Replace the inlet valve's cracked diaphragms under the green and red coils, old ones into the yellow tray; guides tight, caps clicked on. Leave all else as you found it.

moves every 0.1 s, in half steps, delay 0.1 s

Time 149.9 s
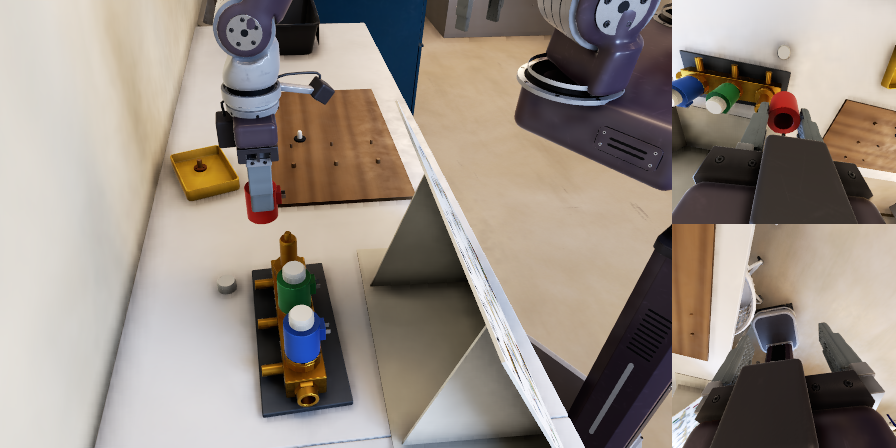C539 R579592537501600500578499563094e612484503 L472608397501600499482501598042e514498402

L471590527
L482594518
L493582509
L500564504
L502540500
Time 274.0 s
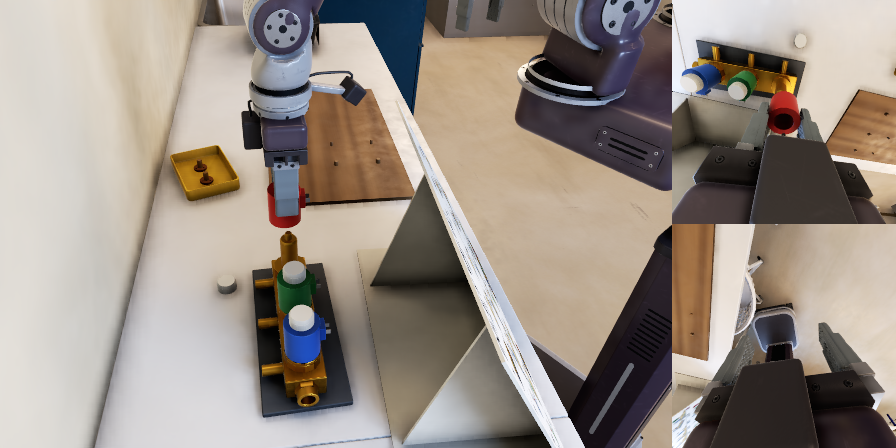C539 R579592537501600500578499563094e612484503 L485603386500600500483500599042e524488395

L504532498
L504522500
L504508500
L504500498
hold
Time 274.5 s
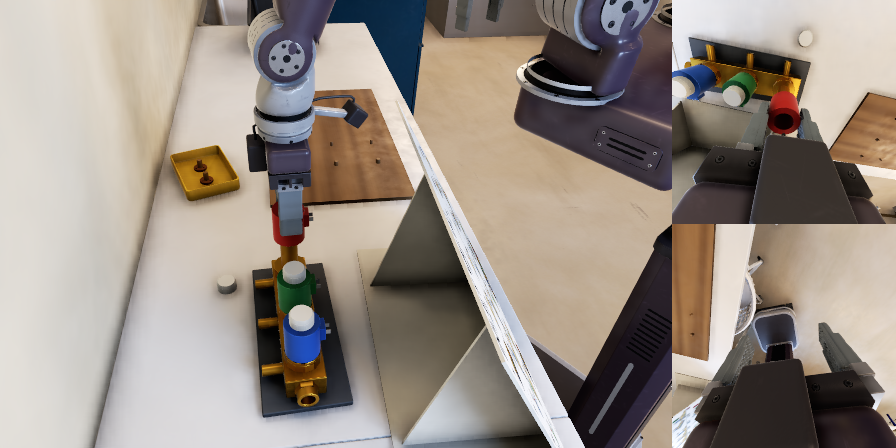C539 R579592537501600500578499563094e612484503 L485609386500600500483500599042e522492395

hold
hold
hold
hold
hold
L502498500
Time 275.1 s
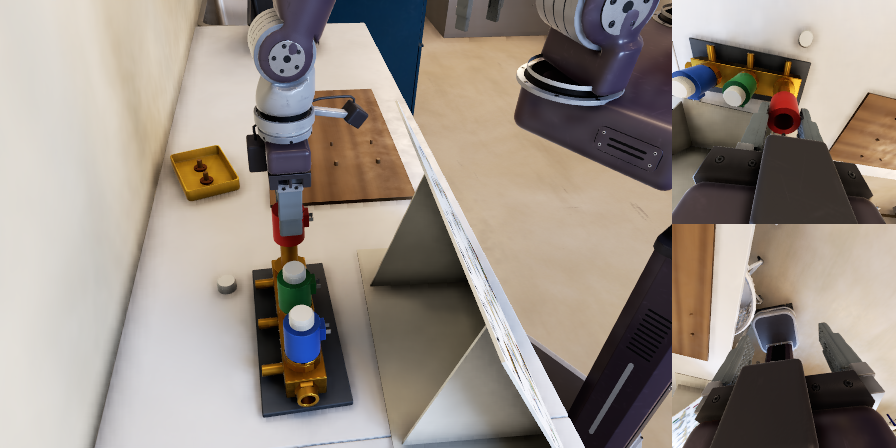C539 R579592537501600500578499563094e612484503 L485609386500600500483500599042e522492395

L500500498
L500504498
L502508498
L502508500
L502508500
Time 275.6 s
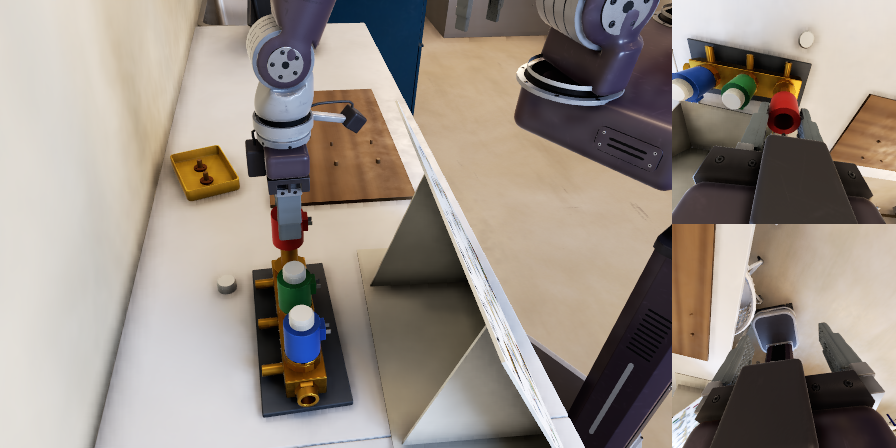C539 R579592537501600500578499563094e612484503 L485611385500600500483500599042e520493394

L502508500
L502508500
L502508500
L502508498
L502508498
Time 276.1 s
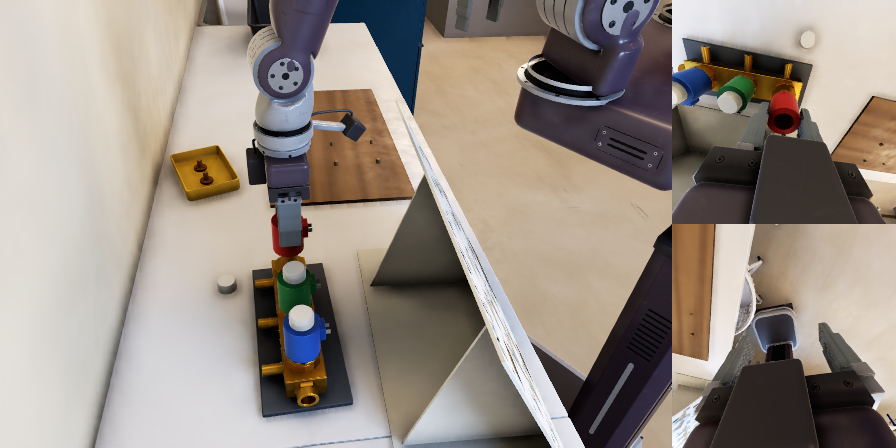C539 R579592537501600500578499563094e612484503 L485614385500600500483500599042e519496394

L502508500
L502508500
L502508500
L502508500
L502508500
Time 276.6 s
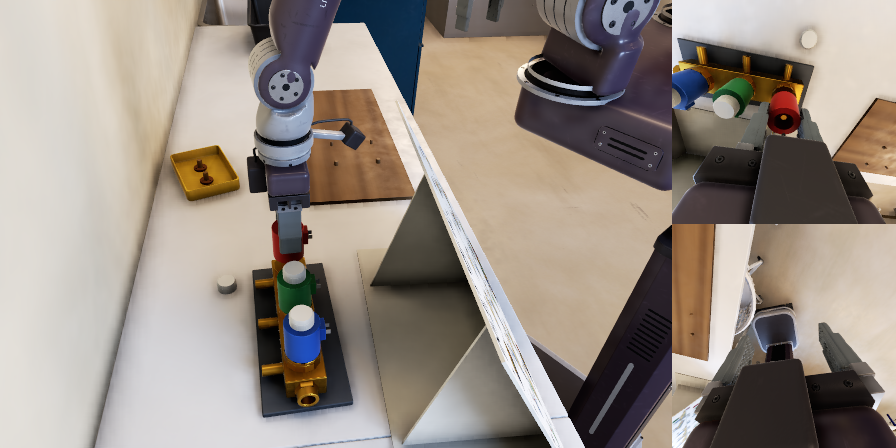C539 R579592537501600500578499563094e612484503 L485617385500600500483500599042e517498394

L502508500
L502510498
L502510498
L502508500
L502506500
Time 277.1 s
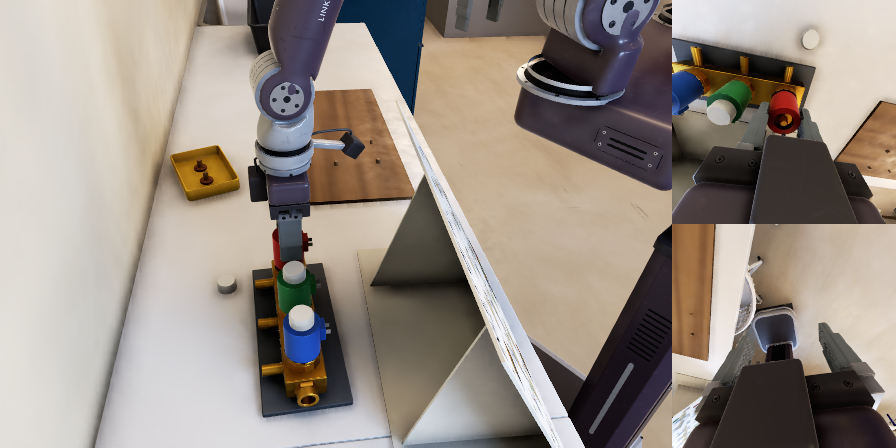C539 R579592537501600500578499563094e612484503 L485620385500600500483500599042e516500393

L502506500
L502504500
hold
hold
hold
L502498498500500500515
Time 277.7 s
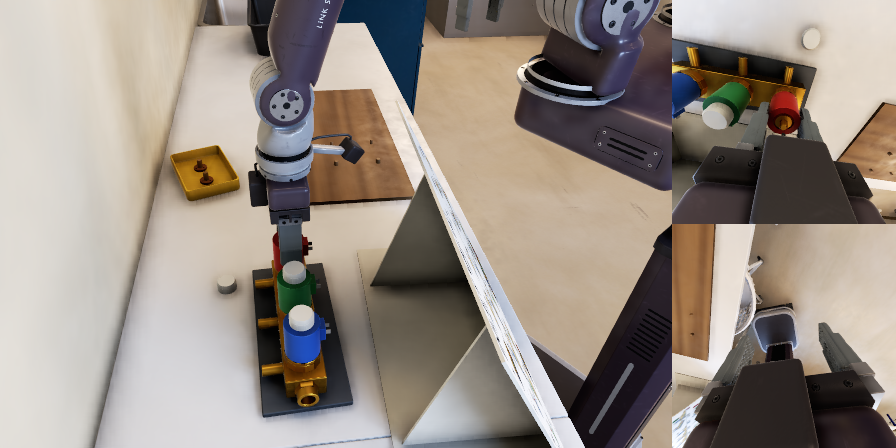C539 R579592537501600500578499563094e612484503 L485622385500600500483500599042e515501393

L502498498500500500514
hold
L504496500
L504486500
L502470500
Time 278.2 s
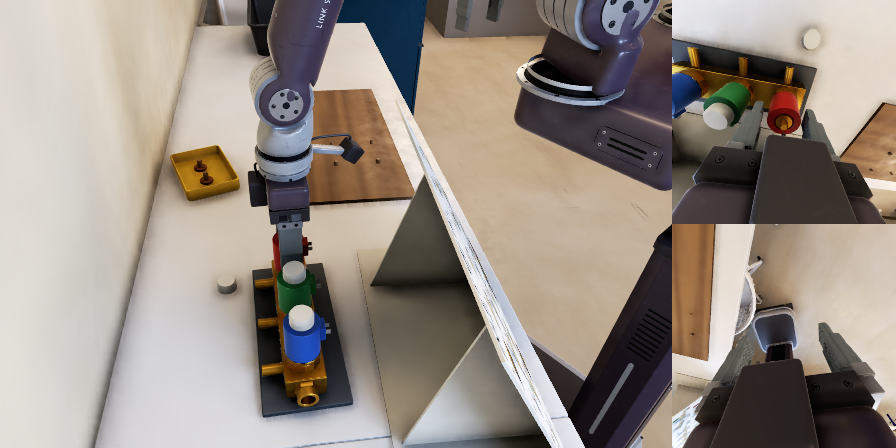C539 R579592537501600500578499563094e612484503 L485621385500600500483500599056e516501393

L494460501
L482464502
L459478505
L429496508
L414522508500500500486
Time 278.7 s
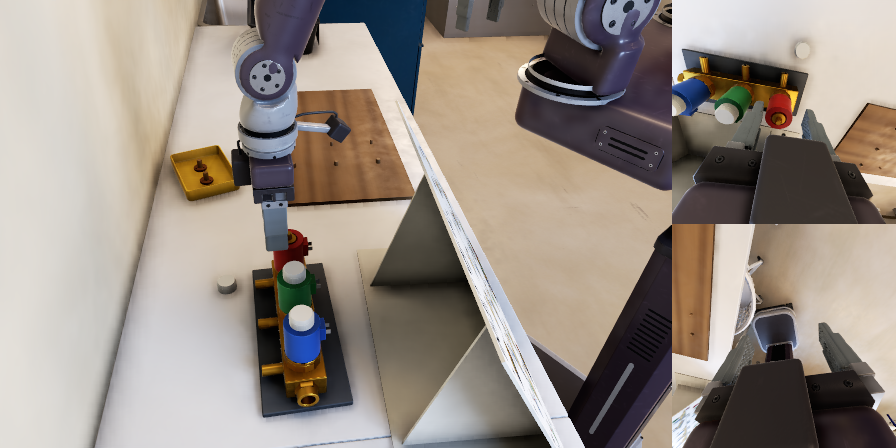C539 R579592537501600500578499563094e612484503 L476614386500600500483500599056e515499395

L414552508
L435570507
L463576504
L486562500
L498542500
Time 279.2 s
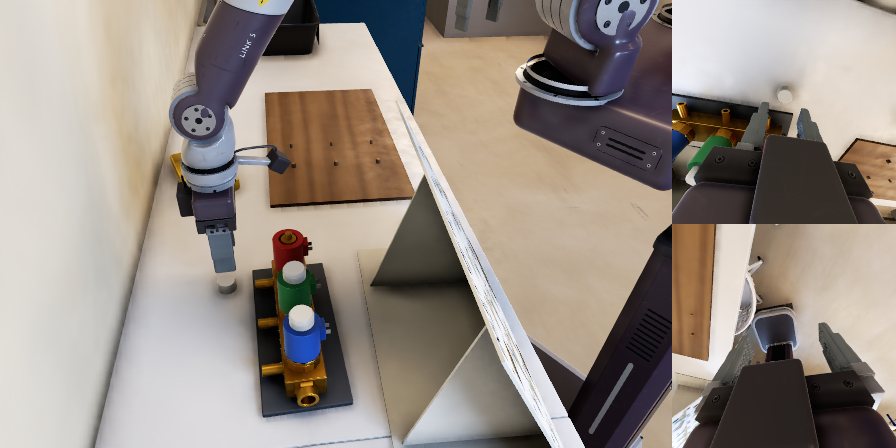C539 R579592537501600500578499563094e612484503 L461631388501600500483501599042e504518395

L502522500
hold
hold
hold
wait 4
L500516498
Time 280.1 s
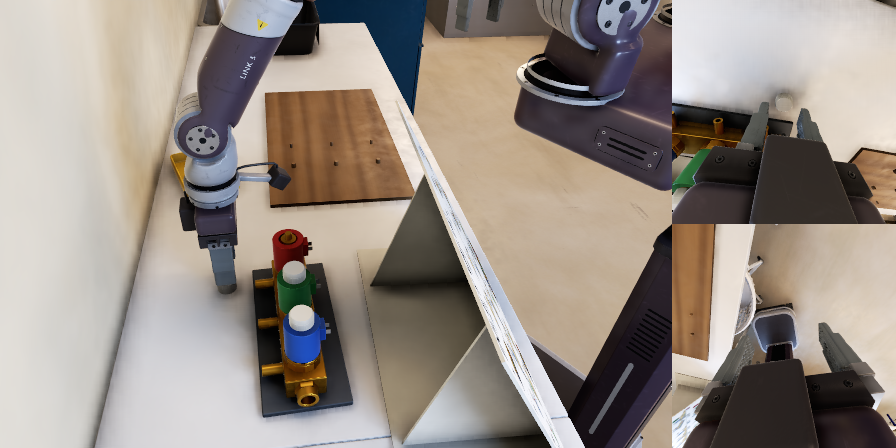C539 R579592537501600500578499563094e612484503 L461634388500600500483500599042e503521395

L500534498
L500540500
L502530500
L504514500
L502502500
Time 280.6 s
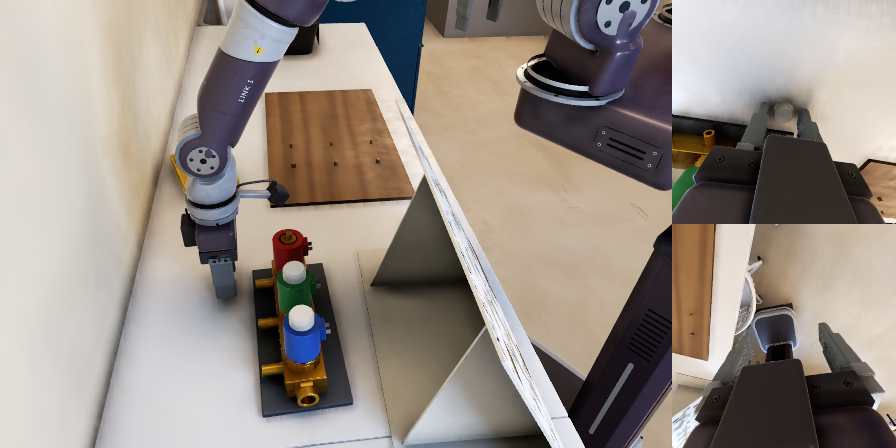C539 R579592537501600500578499563094e612484503 L461642388500600500483500599042e502528395

hold
L502498500502500500476
hold
L502498498500500500500
hold
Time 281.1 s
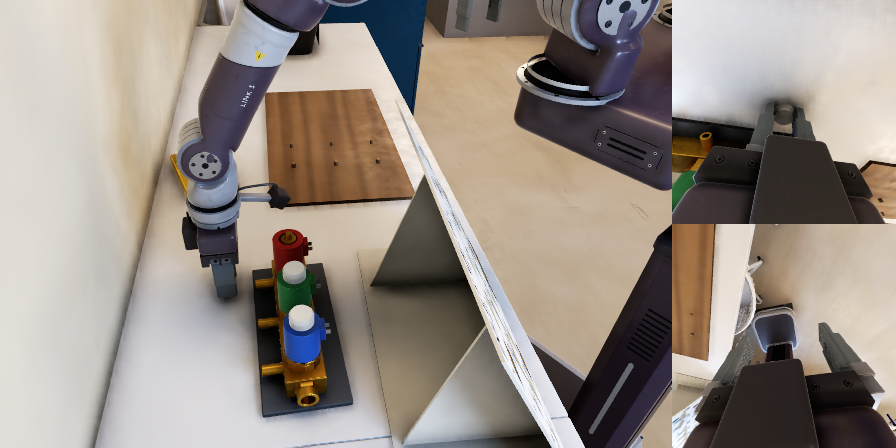C539 R579592537501600500578499563094e612484503 L461642388500600500483500599028e502528395

hold
hold
L502480500
L504458500
L508430499
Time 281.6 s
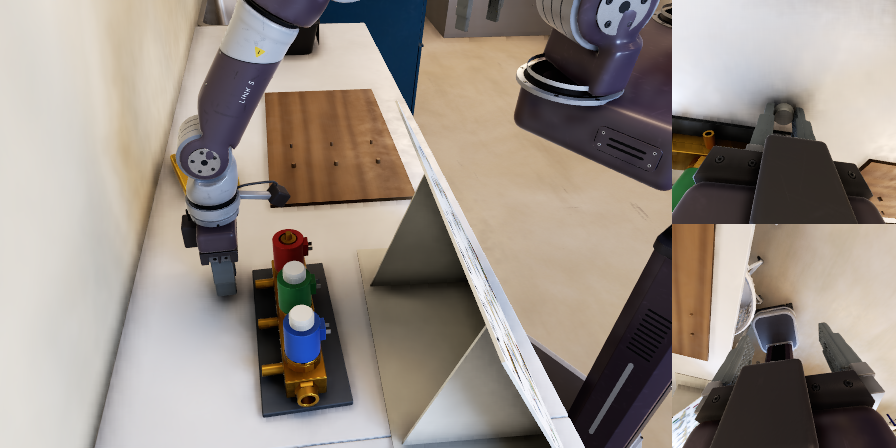C539 R579592537501600500578499563094e612484503 L461638388500600500483500599028e502524395

L514410500
L522398499
L535398496
L553408494
L571422494
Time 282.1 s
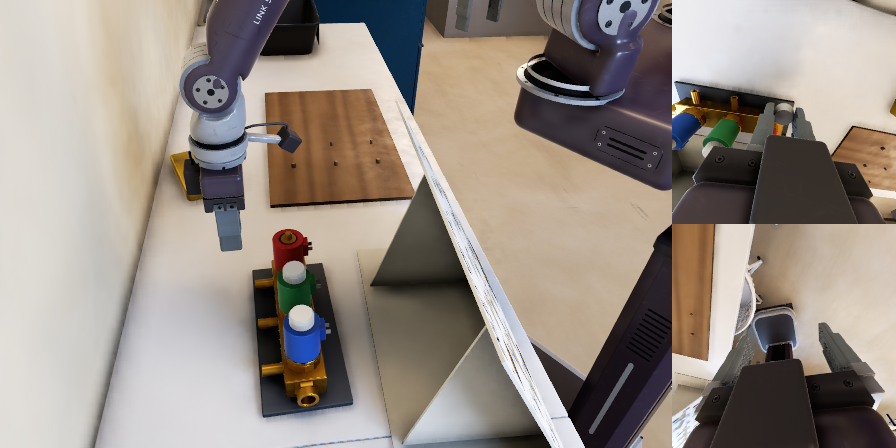C539 R579592537501600500578499563094e612484503 L467614387499600500483500599028e512502396

L583446494
L584472492
L563498493
L539514496
L518520498
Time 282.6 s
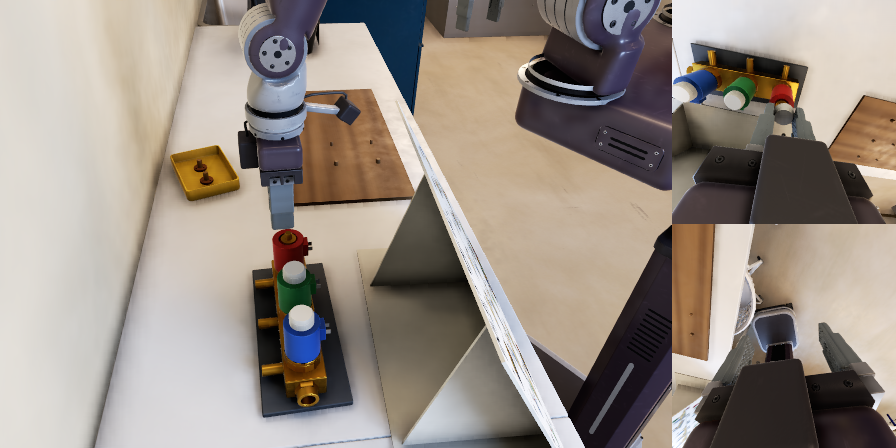C539 R579592537501600500578499563094e612484503 L484609386500600500483500599028e521492395

L506518497
L504510498
hold
L504498500
hold
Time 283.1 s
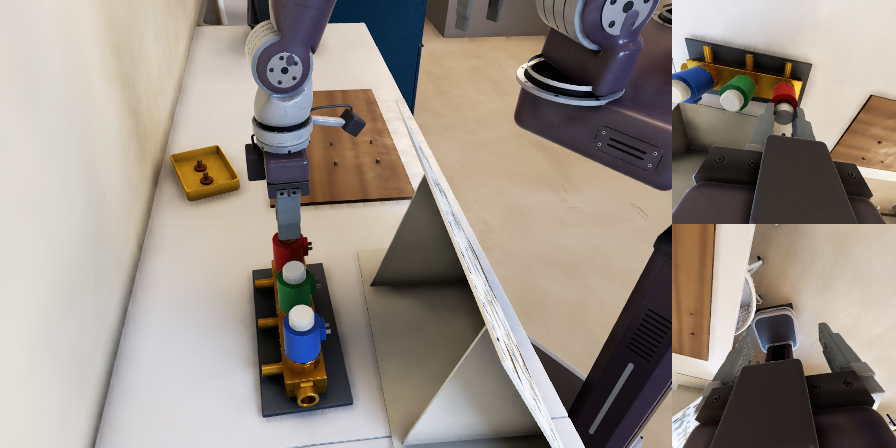C539 R579592537501600500578499563094e612484503 L485612385500600500483500599028e520494394

hold
hold
hold
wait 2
L502500500
L502504500
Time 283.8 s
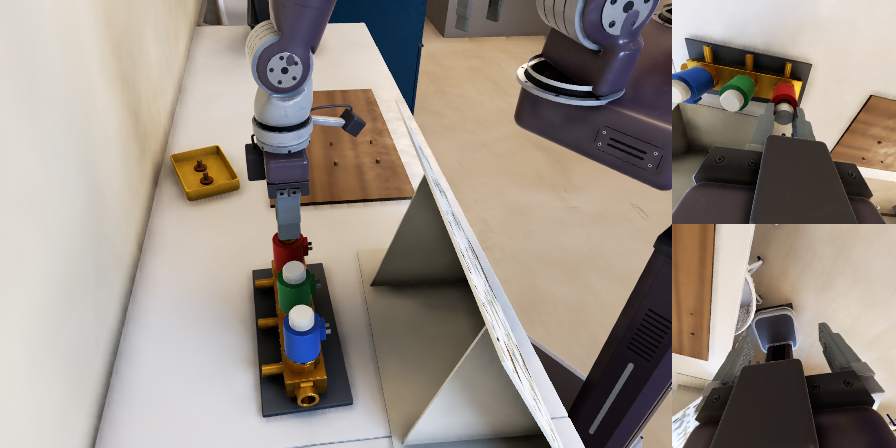C539 R579592537501600500578499563094e612484503 L485612385500600500483500599028e520494394

L502506498
L502508498
L502510500
L502510500
L502510498
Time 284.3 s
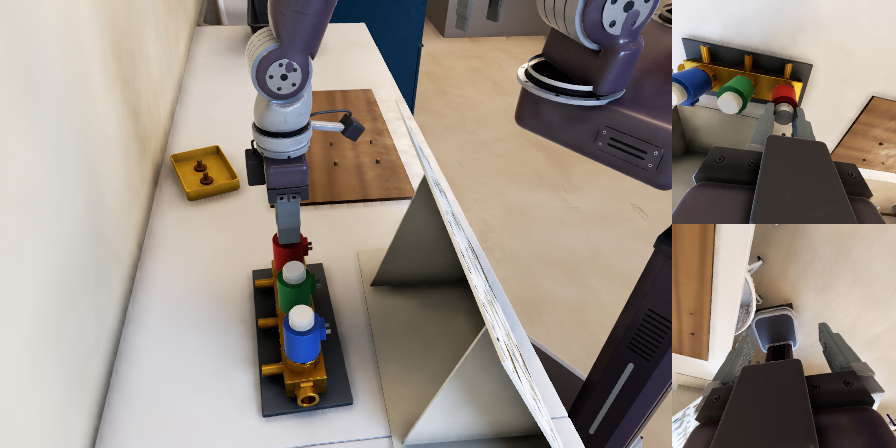C539 R579592537501600500578499563094e612484503 L484614385500600500483500599028e518496394

L502508498
hold
hold
hold
L502498498
hold
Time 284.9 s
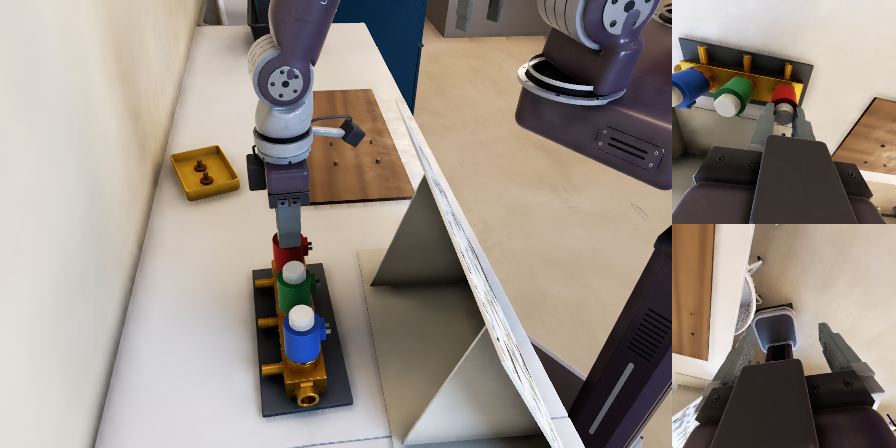C539 R579592537501600500578499563094e612484503 L485615385500600500483500599028e518497394

hold
hold
hold
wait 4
L502498498500500500515
L502498498500500500514
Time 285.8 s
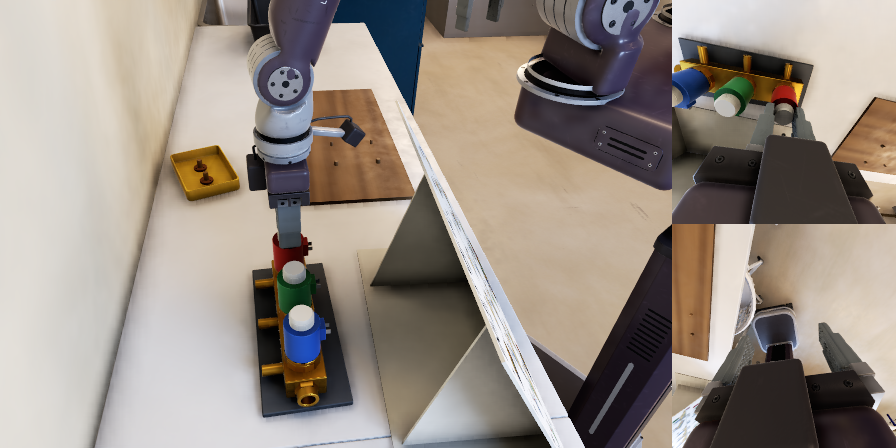C539 R579592537501600500578499563094e612484503 L485615385500600500483500599042e518497394

hold
hold
L504490502
L502478500
L502462504
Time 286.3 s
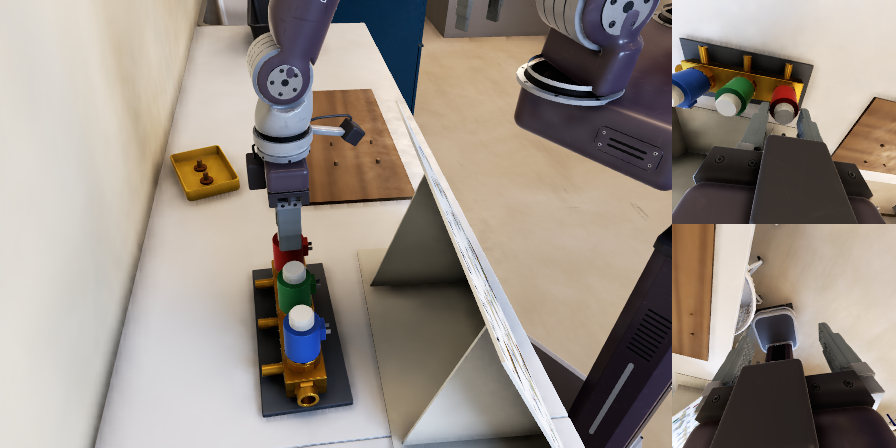C539 R579592537501600500578499563094e612484503 L484613385500600500483500599042e519495394

L500442514
L496434536
L493444562
L488464583500500500526
L487482597
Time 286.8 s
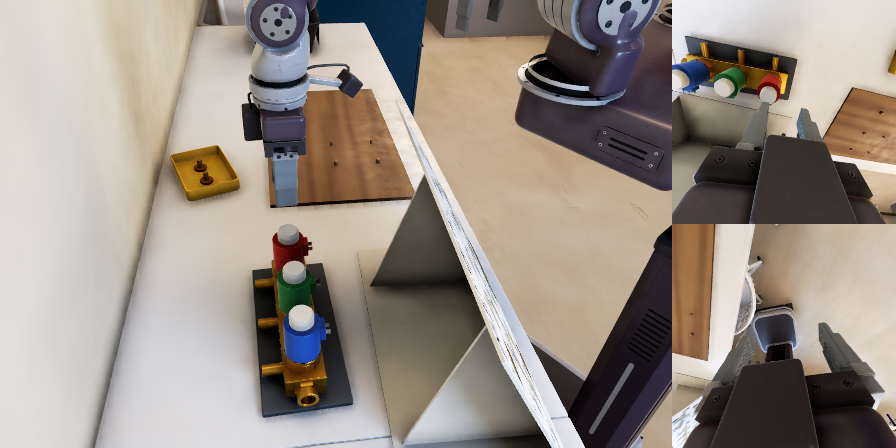C539 R579592537501600500578499563094e612484503 L482600400500600499483501599065e524487402

L485492597502500500540
L488496589502500500526
L491498575
L494498556
L496498534
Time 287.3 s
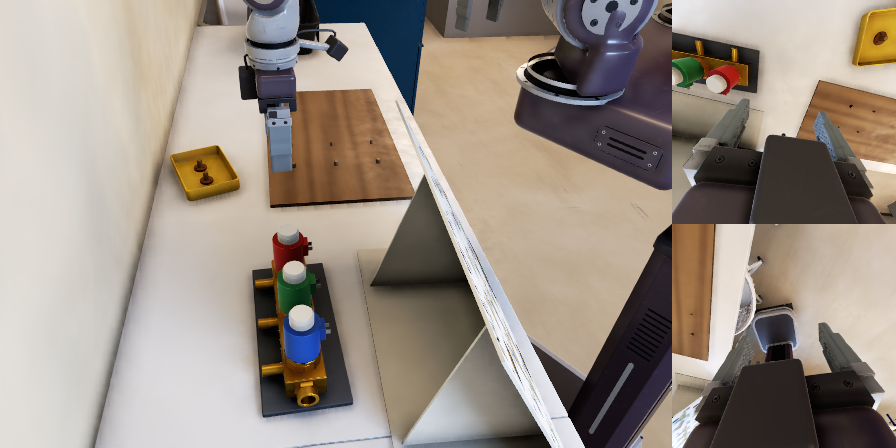C539 R579592537501600500578499563094e612484503 L479600418500600499483501599094e523488413

hold
hold
hold
L504498500
hold
hold
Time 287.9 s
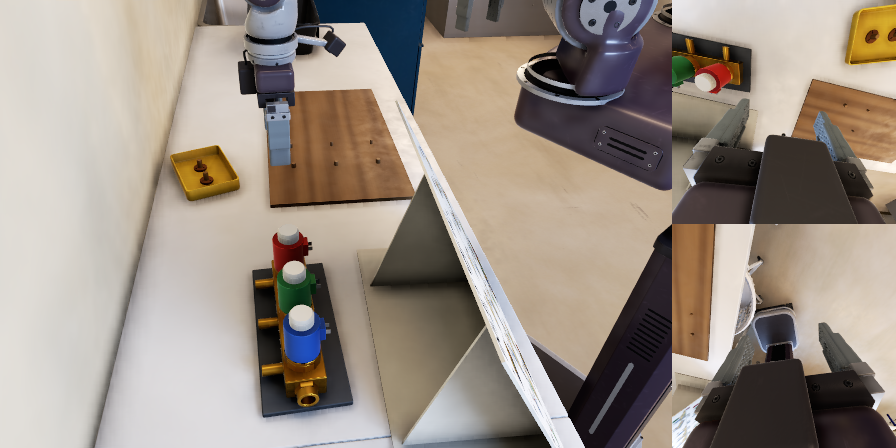C539 R579592537501600500578499563094e612484503 L479600420500600500483500599094e523488414

L502498500
hold
hold
hold
L502500498
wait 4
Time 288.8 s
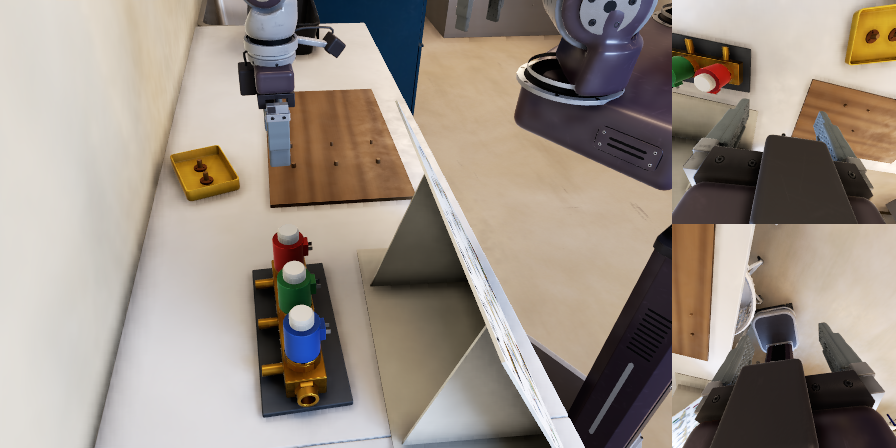C539 R579592537501600500578499563094e612484503 L478600420500600500483500599094e523488414

hold
hold
hold
hold
hold
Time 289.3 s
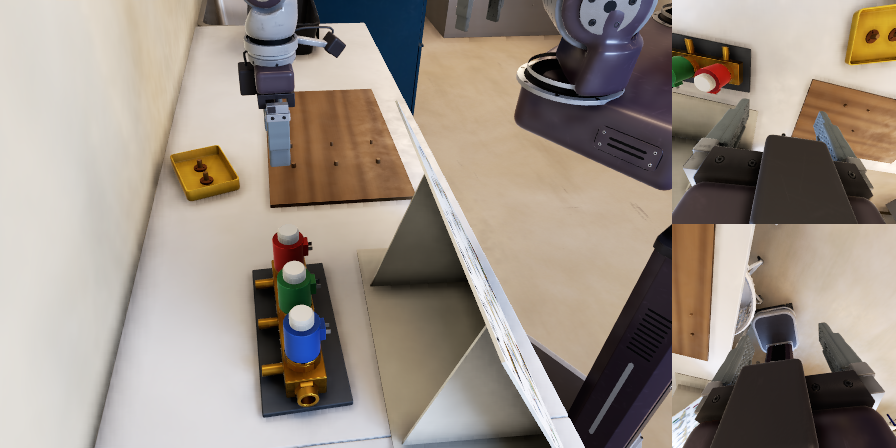C539 R579592537501600500578499563094e612484503 L478600420500600500483500599094e523488414

done
